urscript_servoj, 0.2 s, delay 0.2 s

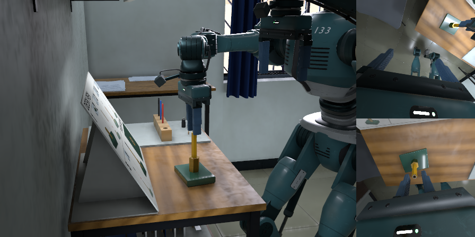R joints 90 0 -86 57 -91 94 -114, 535 33 141, -3 1 -100, -16 -99 0, 30. L joints 102 48 -72 102 -75 115 -122, 424 227 308, 0 0 -100, 0 -100 0, 110. Torso joints 359. Base. Camera 1021 863 439, -45 -85 -27, -88 47 -1
servoj([1.5635, -0.0048, -1.4991, 0.9869, -1.5898, 1.6376, -1.9899]) # right
rq_move(185) # right
servoj([1.7807, 0.8401, -1.2500, 1.7779, -1.3150, 2.0009, -2.1237]) # left
rq_move(0) # left
set_torso([0.359])
set_base([0.000, 0.000, 0.0000])

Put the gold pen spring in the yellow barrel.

servoj([1.5786, 0.1882, -1.4784, 1.2624, -1.5670, 1.6701, -1.8923]) # right
set_base([0.000, 0.000, 0.0001])
